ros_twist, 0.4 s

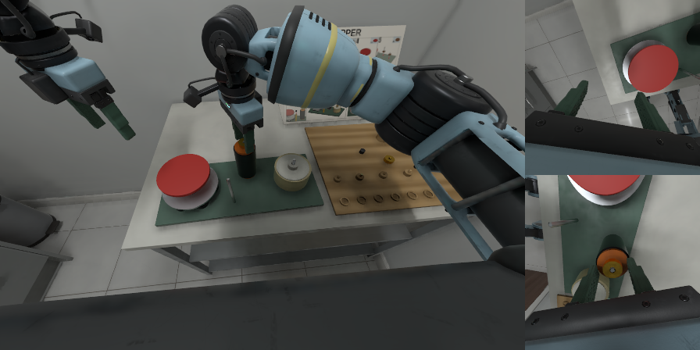R 527 14 147, 0 0 -100, 90 44 0, 46. L 509 274 223, 0 0 -100, -47 -88 0, 76. Base. Head -5 54. Camera 203 -6 452, 58 -5 -81, -8 -100 0

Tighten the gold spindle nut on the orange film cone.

right_twist: {linear: {x: 0.000, y: 0.000, z: 0.000}, angular: {x: 0.00, y: 0.00, z: 1.17}}
right_gripper: {position: 0.046}
left_twist: {linear: {x: 0.000, y: 0.000, z: 0.000}, angular: {x: 0.00, y: 0.00, z: 0.00}}
left_gripper: {position: 0.076}
cmd_vel: {linear: {x: 0.000, y: 0.000}, angular: {z: 0.000}}
head: {pan: 0.00, tilt: 0.00}
